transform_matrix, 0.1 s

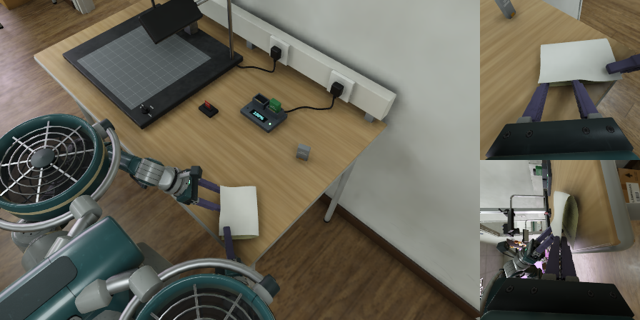R 350 -51 27, 57 79 -20, -18 -12 -98, 2. L 408 32 15, 52 -48 -71, -68 -73 0, 45. Camera 147 -334 864, 38 42 -83, 71 -70 -3
right matrix: 0.800 -0.176 0.574 0.350 -0.596 -0.115 0.795 -0.051 -0.074 -0.978 -0.197 0.027; gripper: 0.002
left matrix: 0.518 -0.680 0.519 0.408 -0.482 -0.733 -0.479 0.032 0.706 -0.002 -0.708 0.015; gripper: 0.045

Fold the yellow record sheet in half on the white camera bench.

right matrix: 0.809 -0.128 0.573 0.349 -0.588 -0.171 0.791 -0.051 -0.003 -0.977 -0.213 0.017; gripper: 0.000
left matrix: 0.521 -0.678 0.518 0.408 -0.484 -0.735 -0.474 0.032 0.702 -0.004 -0.712 0.013
